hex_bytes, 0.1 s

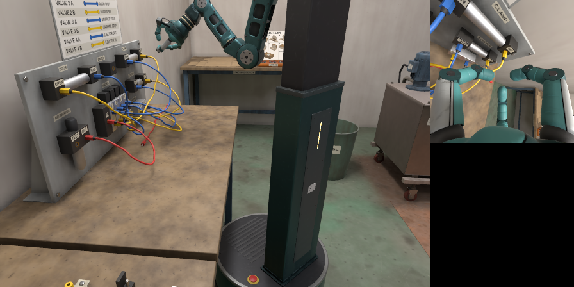R -233 139 1303, -72 50 48, 27 -45 85, 32, tips 0 -24 136, 21 12 136, -21 12 136. Base. Camera 1290, -1 42 91, 100 2 0

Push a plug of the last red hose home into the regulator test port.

7A98AF81375D79E876C8C800800800800800800800800800800800800
